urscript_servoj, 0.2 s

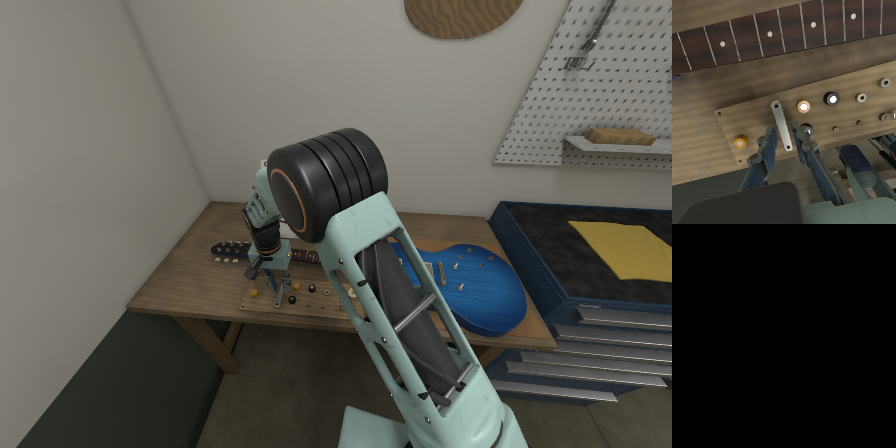R joints -54 43 -1 92 1 45 42, 357 431 56, 0 0 -100, 17 -99 0, 27. Torso joints 425. Base. Head 15 42. Camera 1 157 688, 72 19 -67, 26 -97 0
servoj([-0.9371, 0.7485, -0.0232, 1.6099, 0.0230, 0.7839, 0.7376])
rq_move(205)
set_torso([0.425])
set_base([0.000, 0.000, 0.0000])
set_head([0.2616, 0.7332])

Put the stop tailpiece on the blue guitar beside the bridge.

servoj([-0.9359, 0.7552, -0.0221, 1.6148, 0.0237, 0.7688, 0.7363])
set_base([0.000, 0.000, -0.0003])
